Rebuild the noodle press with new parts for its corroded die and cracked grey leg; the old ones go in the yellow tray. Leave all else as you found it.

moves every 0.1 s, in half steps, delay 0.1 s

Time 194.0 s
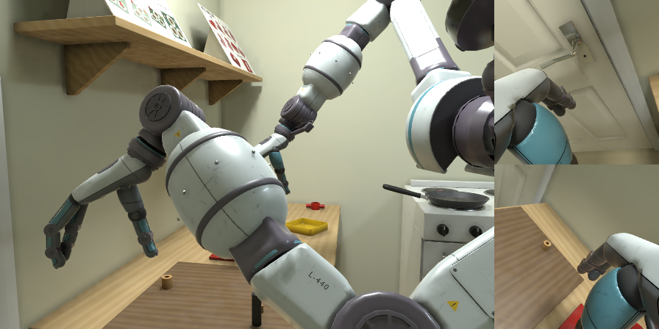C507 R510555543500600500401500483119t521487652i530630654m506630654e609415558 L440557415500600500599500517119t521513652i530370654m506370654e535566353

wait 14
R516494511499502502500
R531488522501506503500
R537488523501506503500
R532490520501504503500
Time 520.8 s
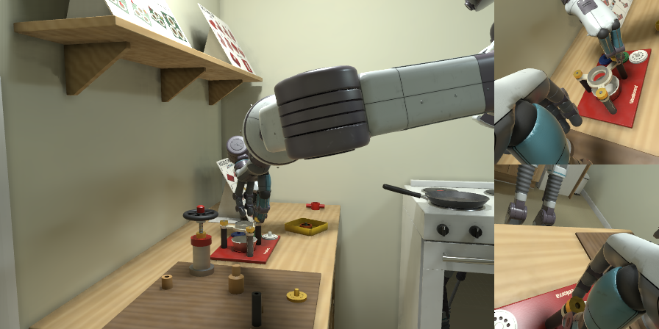C507 R509587592499600498551499414009t523537653i523579654m509556579e599510617 L504569528501600500552500414049t521477653i530407655m506407654e525501391

R501492497
hold
hold
hold
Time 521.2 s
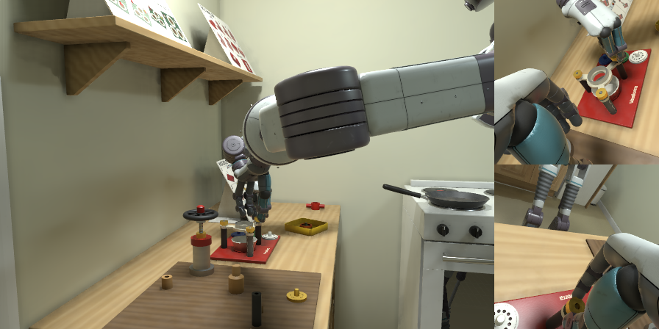C507 R509587592500600500559500419009t522537653i523578654m509556578e597509615 L504569528500600500552500414049t521477653i530407655m506407654e525501390

hold
hold
R499498498
R499502498t499509498i501491498
Rt500503499i501497499
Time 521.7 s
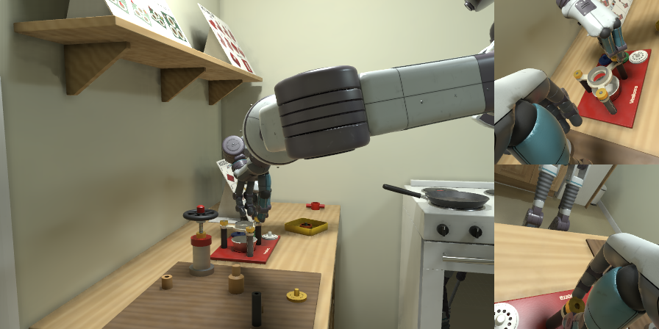C507 R509587592500600500559500419010t522537653i523579654m509556578e596509615 L504568528500600500552500414049t521477653i530407655m506407654e525501390

Rt500499500i500501500
hold
Rt500499500
Ri500501500
Rt500497500i500503500
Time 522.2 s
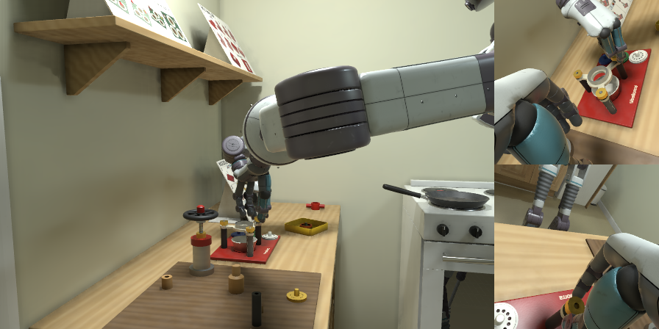C507 R509587592500600500559500419013t523535653i523580655m509556578e596509614 L504569528500600500552500414049t521477653i530407655m506407654e525501390

Rt499497500i499504500
Rt500497500i500502500
Rt500498500i500501500m500499506
R500500500500504500500i500501500m500499507
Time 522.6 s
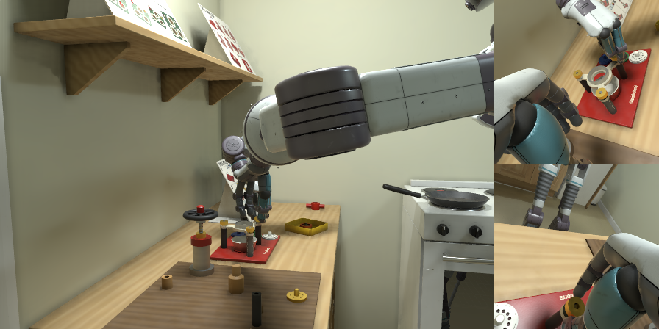C507 R509587592500600500559500419017t522531653i523583655m509555580e596509614 L504569528500600500552500414049t521477653i530407655m506407654e525501390

R500500500500524500500t499499500m500501509
R501500502500548500500i499501500m500500508e539504532
R504500503500572500500m500500503e564504550
R503500501498588501500m500500503e584504563
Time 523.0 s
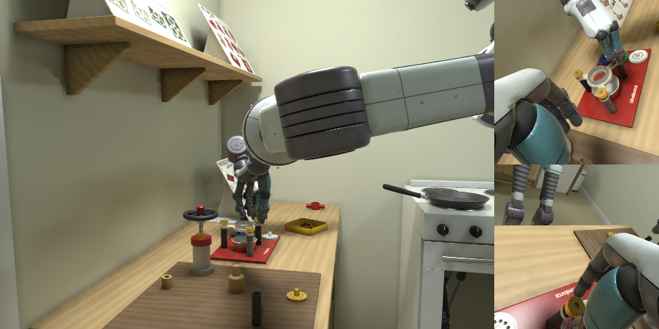C507 R509587592501600501531501405019t521531653i523585655m509555590e603510620 L504568528500600500552500414049t521477653i530407655m506407654e525501390

R503500501496596502500m500500503e597506567
R501498502497598504500e600500564
R501496502499596503500e596490556
R501498502497592504500e584480547
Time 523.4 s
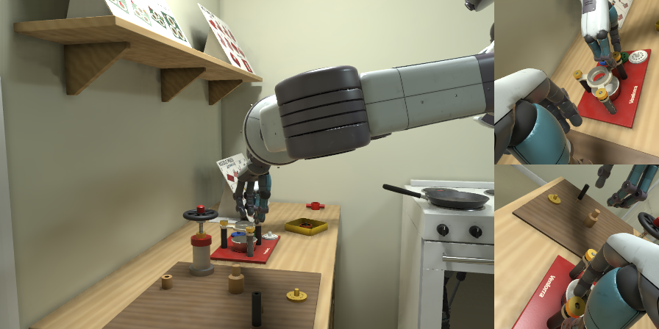C507 R509587592501600501470502405019t521531653i523585655m509554592e617510630 L504568528500600500552500414049t521477653i530407655m506407654e525501390

R502500499497580504500e565468539
R502498499497568504500e547462530
R502500499499560503500e536466522
R500500500499556503500e528470515
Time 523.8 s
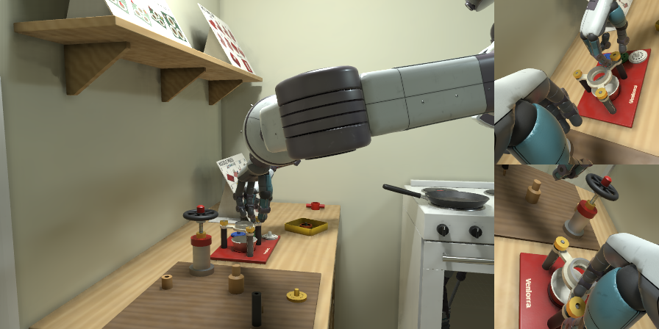C507 R509588592502600500424501435019t521531653i523585655m509555592e630503638 L504569528500600500552500414049t521477653i530407655m506407654e525501390

R500498500499554503500e517466511
R502500499501552502500e508466507
R502502499501552502500e505480506
R500498500501554502500
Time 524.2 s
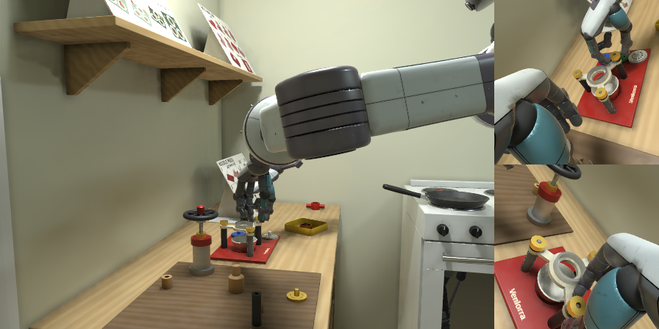C507 R509587592501600500405501469019t521531653i523585655m509554592e633497640 L504569528500600500552500414049t521477653i530407655m506407654e525501390

R503502501500556500500
R498496501501558502500
R498498501503564501500
R500502500502576499500e471526483
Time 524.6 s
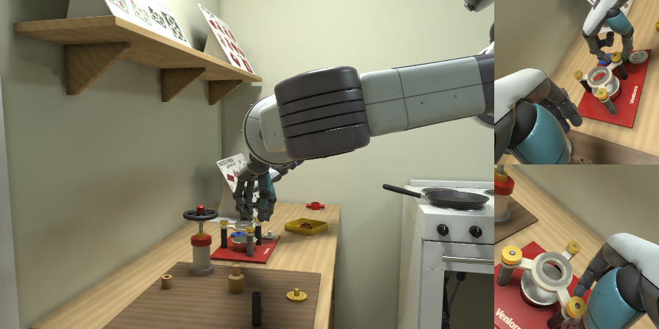C507 R509587592500600499401501517019t521531653i523585655m509555592e634500640 L504568528500600500552500414049t521477653i530407655m506407654e525501390

R497500499502586499500e456524475
R496500497504592500500e439526468
R499502498504596498500e425530459
R500502500504598498500e420532453
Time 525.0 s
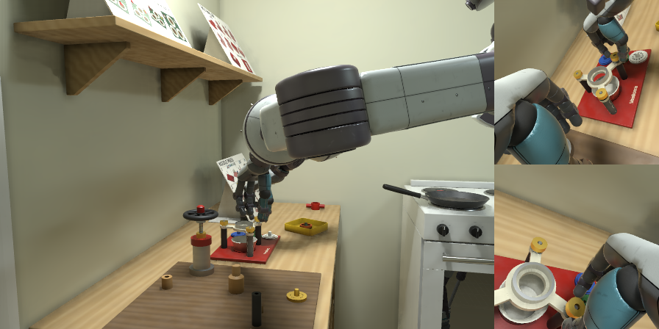C507 R509588592500600498433501574019t521531653i523585655m509555592e623506634 L505569528501600500552500414049t521477653i530407655m506407654e525502391

R500498500504592498500e423526450
R501500497504570495500
R504502498504544495500
R502500499503520496500
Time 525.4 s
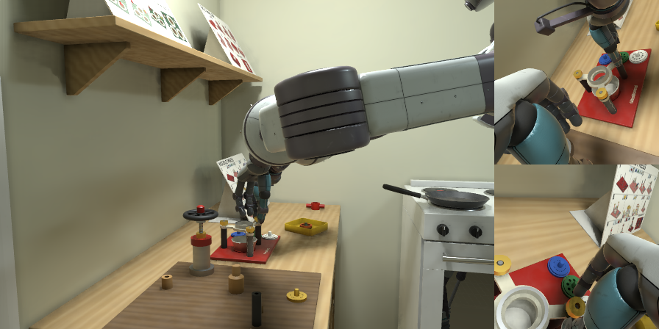C507 R509587592499600499476501597019t521531653i523585655m509555592e613510627 L504569528500600500552500414049t521477653i530407655m506407654e525501390

hold
hold
hold
hold
Rt500501500i500499500
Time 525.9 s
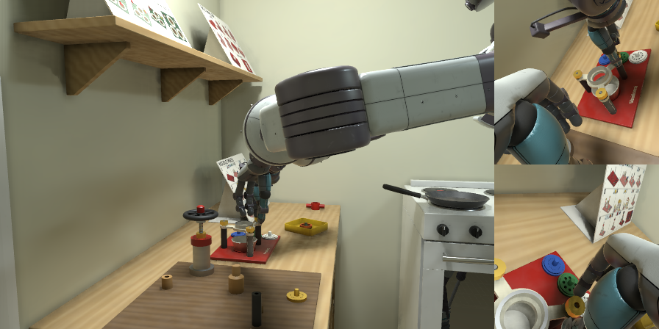C507 R509587592500600500481500598019t521531653i523585655m509555592e610511625 L504569528500600500552500414049t521477653i530407655m506407654e525501390

Rt500505500i501496500
hold
Rt500504500i500496500
Rt500503500i500501500
Rt500503500
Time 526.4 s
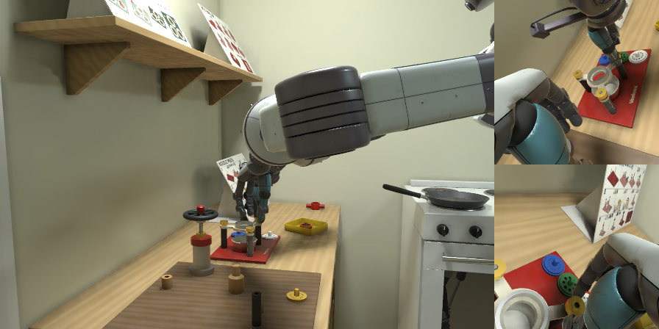C507 R509587592500600500481500598012t522535653i523582655m509555592e610511625 L504569528500600500552500414049t521477653i530407655m506407654e525501390

R500500500500498500500t500499500i500499500
R500500500500480500500t500504499i500494499m500500499
R501500502500456500500t500508498i501489498m500499496
R501500502500434500500t501509498i502489498e553474538
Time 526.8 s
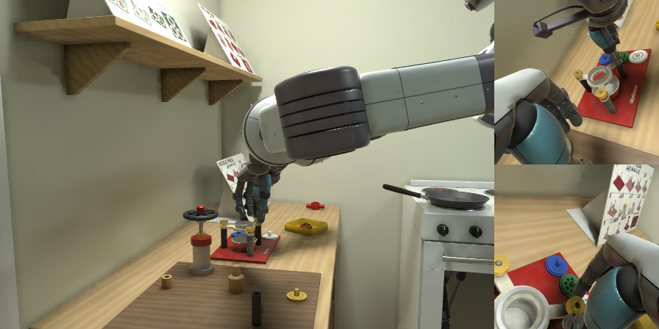C507 R509587592501600500466500594010t522537653i523581655m509554591e613510628 L504569528500600500552500414049t521477653i530407655m506407654e525501390

R503500501498418501500t501510497i502489497m500500496e566468545
R502500499498412501500t501512497i502489497m500500496e573472546
R502500499496410502500i502488497m500500496e573476541
R500500500496410502500m500500496e567474535
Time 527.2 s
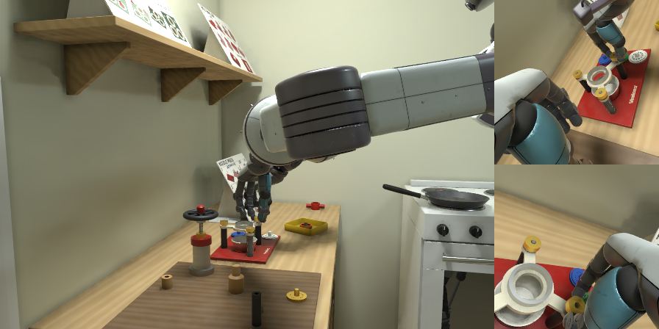C507 R509587592501600501423500563009t522538653i524580655m509554586e623505634 L504569528500600500552500414049t521477653i530407655m506407654e525501390

R500500500496412502500m500500496e555472528
R502500499496420502500e537472519
R502500499496428502500t502512497m500500496e520464512
R500500500496436502500e505460506
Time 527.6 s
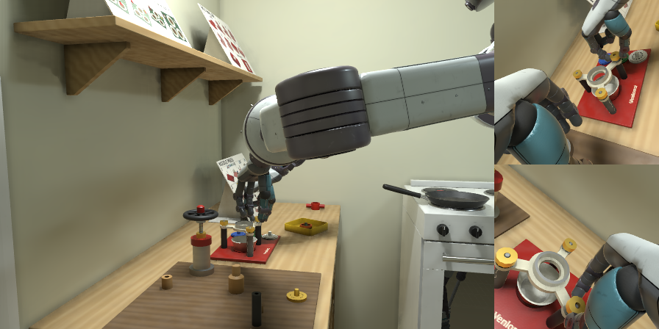C507 R509587592501600501400501501008t520538653i524580655m509554581e633497640 L504568528500600500552500414049t521477653i530407655m506407654e525501390

R500502500496442500500
R500502500497448499500t504511497i501488496m500502499
R500500500497450499500
R501502502497448499500e489508497
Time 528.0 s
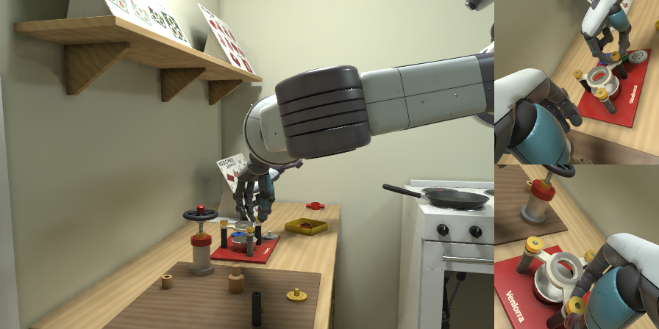C507 R509587592500600501408501462009t520538653i523579654m509556579e632493640 L504569528500600500552500414049t521477653i530407655m506407654e525501390

R498500501498448501500e486514494
R500500500500448500500e484524490
R500500500500444500500e478534487
R500500500499434498500e465540480
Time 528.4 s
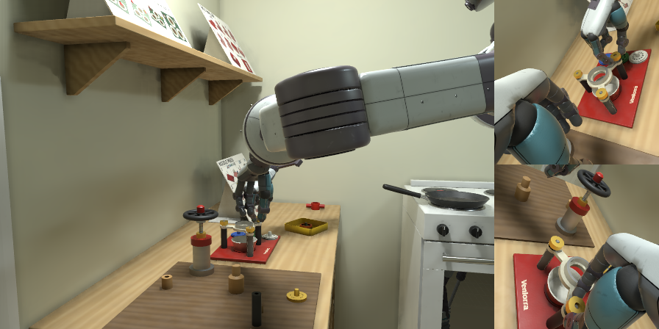C507 R509587592500600500429500429010t521538653i523579654m509556579e629497638 L504568528500600500552500414049t521477653i530407655m506407654e525501390

R500502500499424498500e449538470
R498500501499416498500e435528461
R500502500500412500500e422520452
R500502500501412497500e414514445
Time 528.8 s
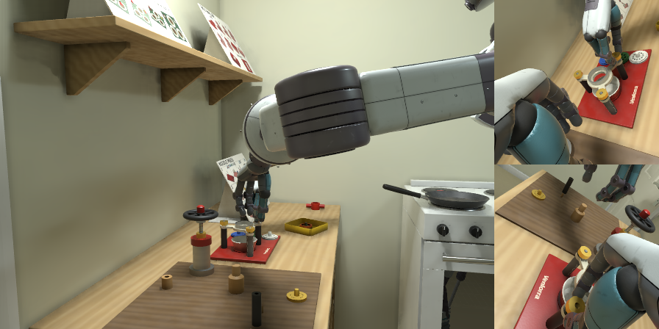C507 R509587592499600499481499402009t521538652i523579654m509556579e617504631 L504569528500600500552500414049t521477653i530407655m506407654e525501391

R500500500501412497500e411506440
R499504498504412498500e408502435
R497500499504410498500e414494432
R500500500505410497500e418490432
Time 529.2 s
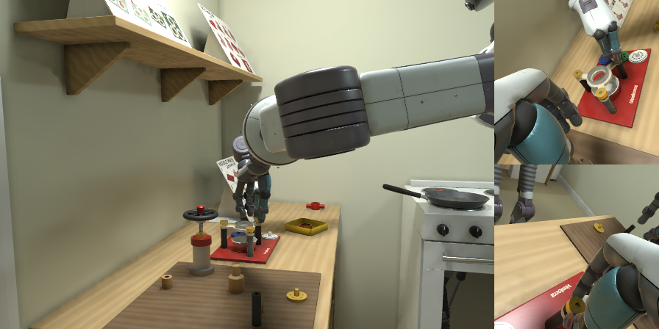C507 R509587592498600498545499410010t522537653i523579654m509556579e600505619 L504568528500600500552500414049t521477653i530407655m506407654e525501391

R500502500505416497500e431490439
R498500501505434497500t503513497i501490498e452490455
R500500500504456498500e469492471
R500496500504478498500
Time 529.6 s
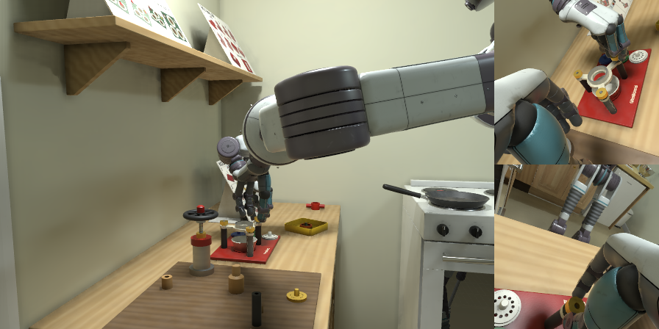C507 R509587592500600498581499442010t523537653i523578654m509556579e590504610 L504569528501600500552500414049t521477653i530407655m506407654e525501391

R498492501
hold
hold
R501498502
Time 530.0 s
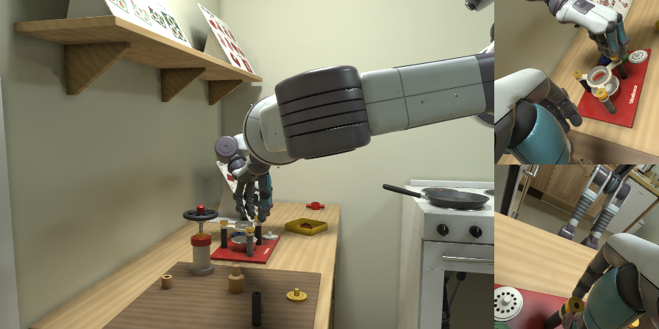C507 R509586592500600499583499444010t523538653i523579655m509556579e589503609 L504569528500600500552500414049t521477653i530407655m506407654e525501391

Rt501512497
hold
hold
R500486500
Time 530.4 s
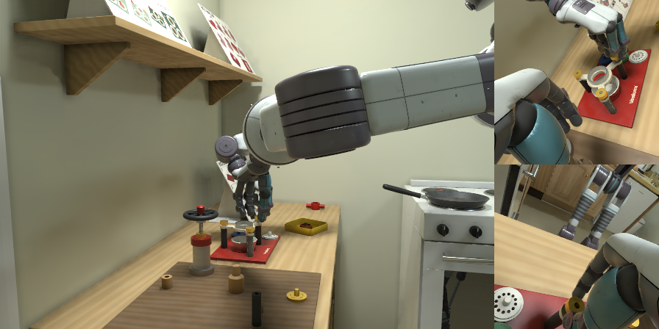C507 R509586592500600499583499444009t523538653i523579655m509556579e589503609 L504568528500600500552500414049t521477653i530407655m506407654e525501390

R501474502500502500500
R506466504500516500500
R513470503500530500500
R515474503500536500500
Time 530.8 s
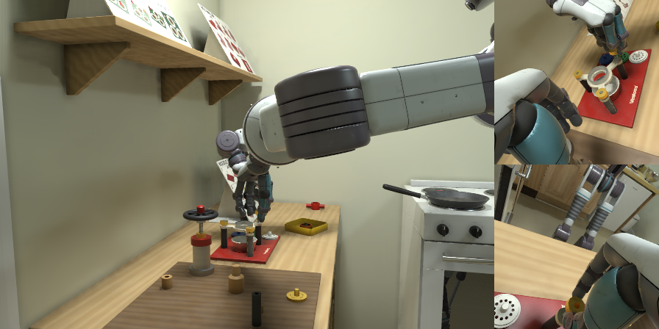C507 R510581592500600500578500438009t523538653i523579655m509556579e591501611 L504569528500600500552500414049t521477653i530407655m506407654e525501390

R518482504500538500500e542490542
R525494505498540501500e550494544
R530502505498540501500e558502547
R532508506498538501500e559506546
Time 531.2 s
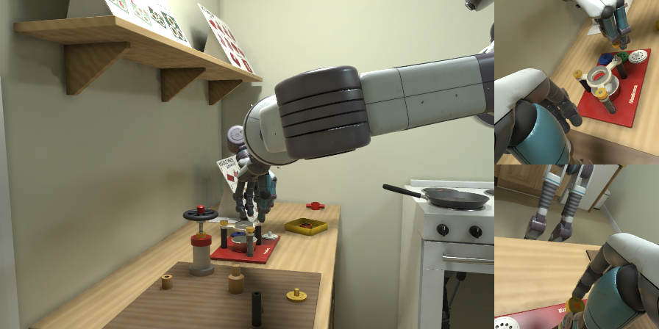C507 R515578593500600501555501417009t523538653i523579655m509556579e603499622 L504568528500600500552500414049t521477653i530407655m506407654e525501390

R537514506497538499500e561510545
R535514507498538501500t501511497i502488497e565506543
R535510507498538501500
R537512506498538501500
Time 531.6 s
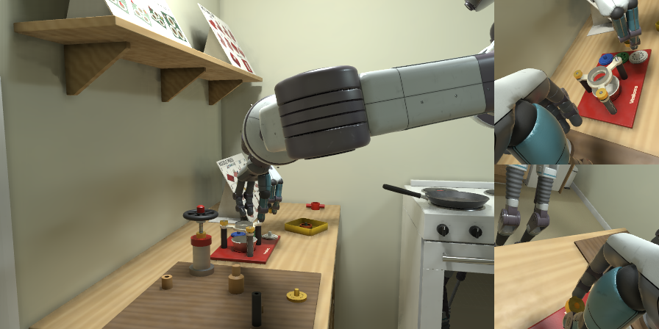C507 R522581594500600501530501405009t522538653i523579655m509556579e616500631 L504568528500600500552500414049t521477653i530407655m506407654e525501390

R539514505498540501500
R537514506498540501500
R538516508498538501500e570498532
R538514508498538501500e569494530
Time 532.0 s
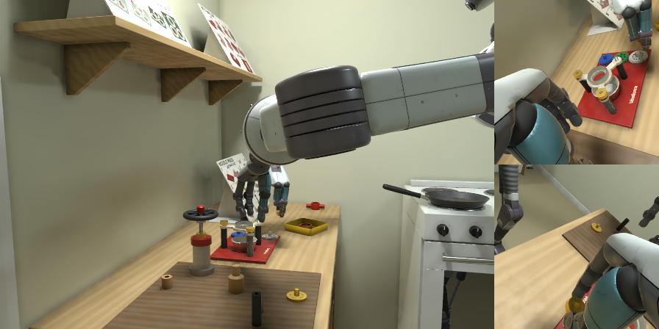C507 R529583595500600501505501400009t522538653i524579655m509556579e627501637 L504568528500600500552500414049t521477653i530407655m506407654e525501390

R537512506498538501500
R537516506498538501500
R532518506498538501500
R525526505498538501500
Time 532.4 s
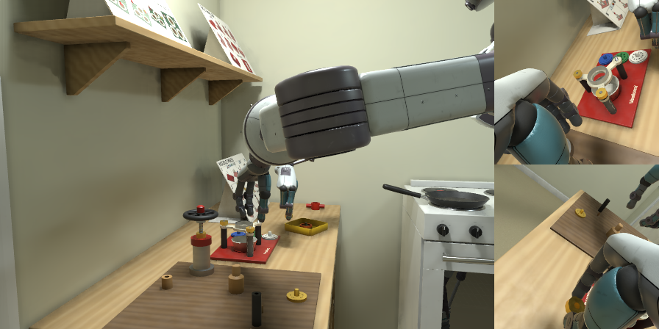C507 R537587597500600500474500403009t522538653i524579655m509556579e644500643 L504568528500600500552500414049t521477653i530407655m506407654e525501390

R517536503498538501500e544500511
R507544501500538500500
R501548502501538502500
R502554499501538502500
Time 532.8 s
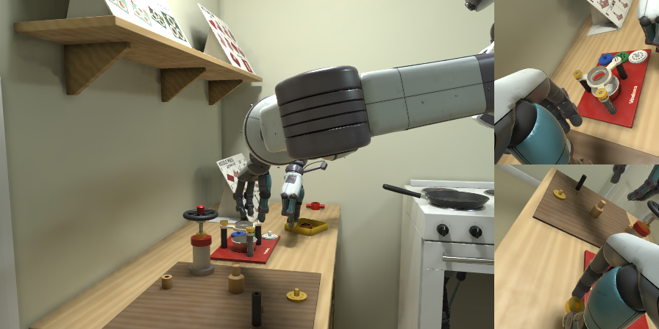C507 R539596597501600500448500414009t522538653i524579655m509556579e651501645 L504568528500600500552500414049t521477653i530407655m506407654e525501390

R503554501499538503500
R502548499498532501500
R502540499500528500500
R499528498501520502500e500496500
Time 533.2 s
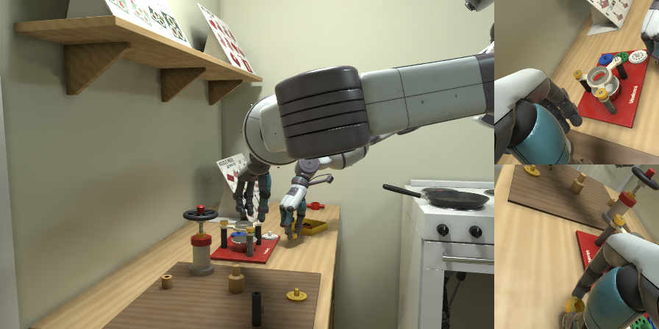C507 R540606597501600499429500430009t522538653i524579655m509556579e654504645 L504568528500600500552500414049t521477653i530407655m506407654e525501390

R500518500501514502500
R498508501
hold
R500500500
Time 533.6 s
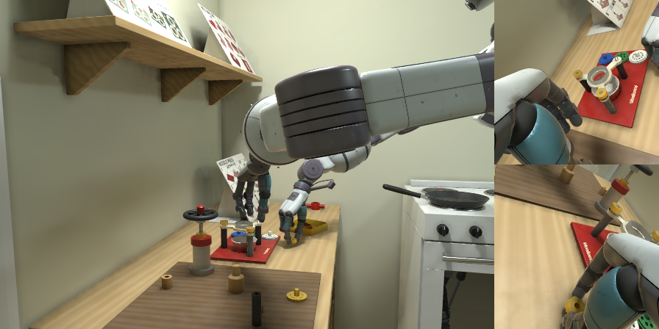C507 R539609597500600499425500434009t522538653i524579655m509556579e653503645 L504569528500600500552500414049t521477653i530407655m506407654e525501390

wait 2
R500502500
R500506500
R500508500
R500508500
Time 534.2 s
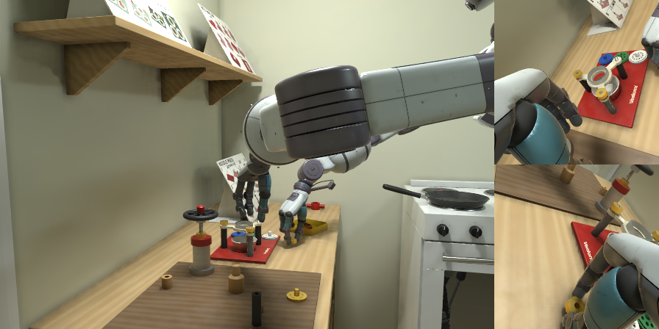C507 R539609597500600499425500434009t522538653i524579655m509556579e653504645 L504569528500600500552500414049t521477653i530407655m506407654e525501390

R500508500
R500506500
R500506500
R501508502
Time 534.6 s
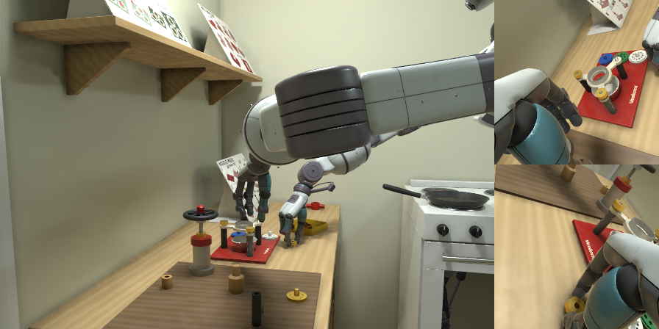C507 R539611597500600499425500434009t522538653i524579655m509556579e653504645 L504569528500600500552500414049t521477653i530407655m506407654e525501390

R500500500
hold
R500500500
hold
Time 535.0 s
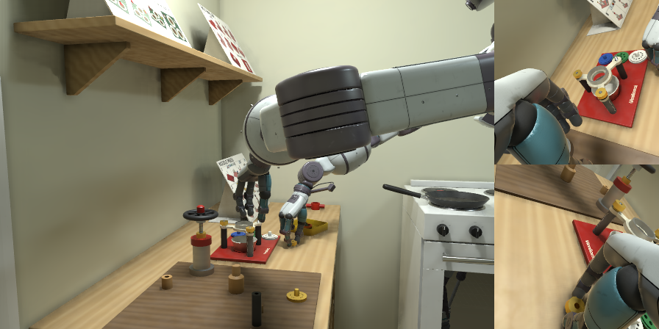C507 R539611597500600499425500434009t522538653i524579655m509556579e653504645 L504569528500600500552500414049t521477653i530407655m506407654e525501390

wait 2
Rt501510497i501490497
Rt500504499i500496499
Rt500499500i500501500
hold
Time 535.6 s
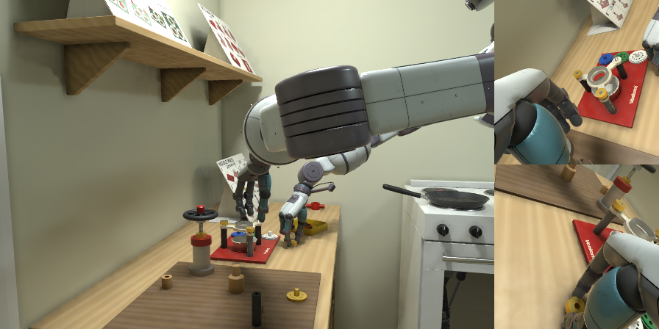C507 R540611597500600499425500434010t522537653i523579655m509556579e653504645 L504569528500600500552500414049t521477653i530407655m506407654e525501390

Ri500501500
Rt500499500i500501500
Rt501498500i500502500
Rt500494500i499506500m500499503
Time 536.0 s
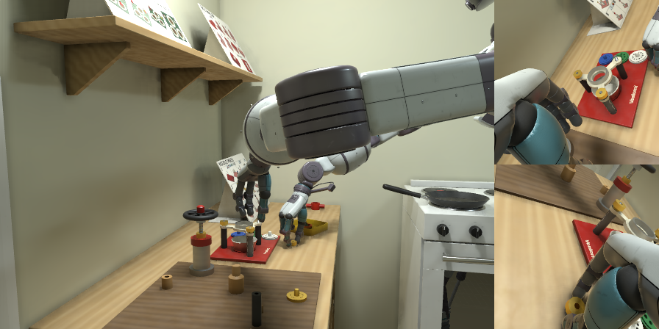C507 R540611597500600499425500434012t522536653i523581655m509556579e653504645 L504569528500600500552500414049t521477653i530407655m506407654e525501390

Rm500499507
Rm500500507
Ri500501500m500500508
Rm500499506
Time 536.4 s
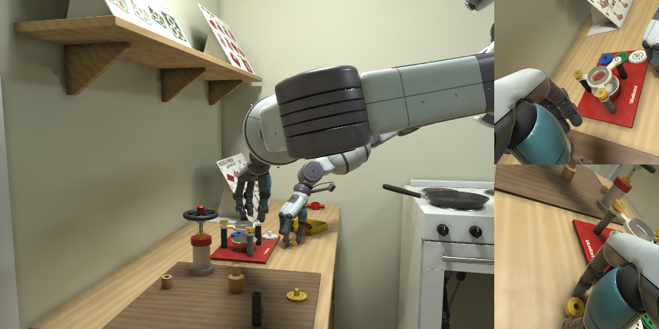C507 R540611597500600499425500434021t522530653i522587655m509555586e653504645 L504569528500600500552500414049t521477653i530407655m506407654e525501390

Rm500499505
Rm499500503
hold
Rm500500501
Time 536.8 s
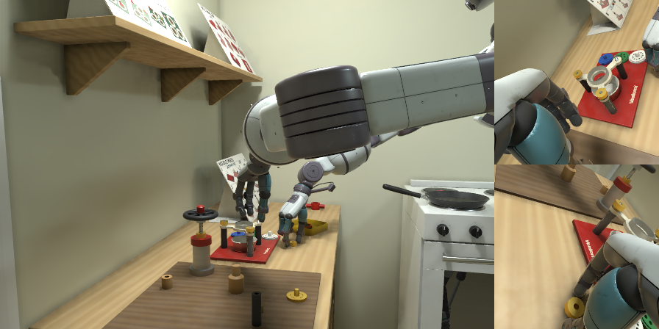C507 R540611597500600499425500434020t522530653i523587655m508554592e653504645 L504569528500600500552500414049t521477653i530407655m506407654e525501390

R502488499500504500500m500500501
R502472499500506500500
R500452500501508502500
R496438500503512501500
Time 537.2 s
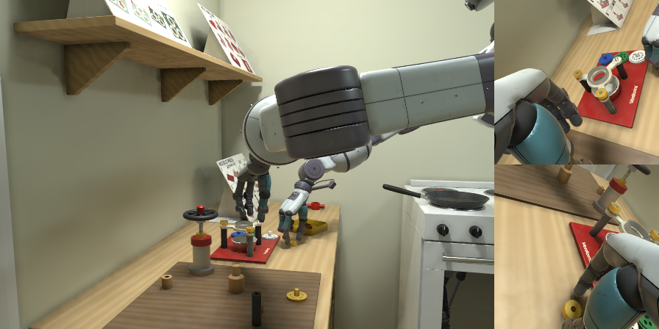C507 R540607597500600500423500436020t522530653i523587655m508554593e654503645 L504569528500600500552500414049t521477653i530407655m506407654e525501390

R490436498500518500500
R485444497500524500500e503466505
R476456497500530500500e493470504
R468460494500534500500e484478499
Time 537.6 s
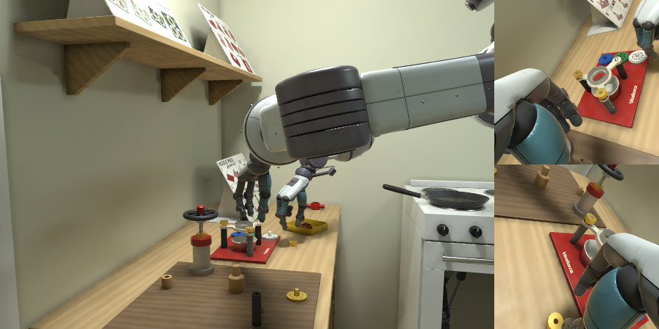C507 R536593597499600500413500451020t522530653i523587655m508554593e656495647 L504569528500600500552500414049t521477653i530407655m506407654e525501390

R463464494500536500500
R463466494500536500500
R465470493500536500500
R461466490500538500500
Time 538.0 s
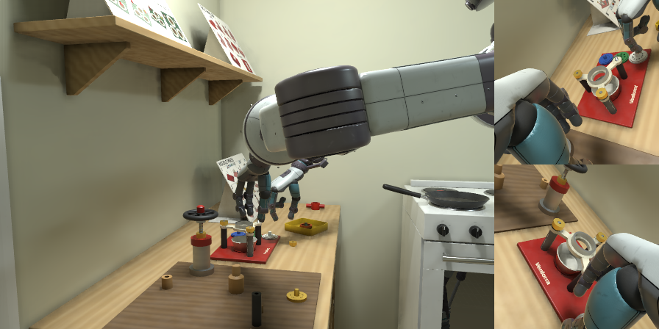C507 R529586595500600500403500476020t522530653i523587655m508554593e653493646 L504569528500600500552500414049t521477653i530407655m506407654e525501390

R460464491500538500500
R461466493503538501500t500499501i500501500
R461470493503536501500e461498490
R461474493501536502500t500499500e456498489
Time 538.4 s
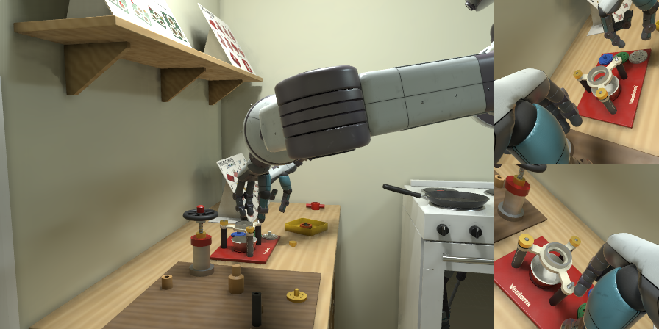C507 R520579594500600500400500504022t521529654i523587655m508554593e646494644 L504569528500600500552500414049t521477653i530407655m506407654e525501390

R457480491501538502500
R458488488502538499500
R454490485502536499500
R455498487500536500500
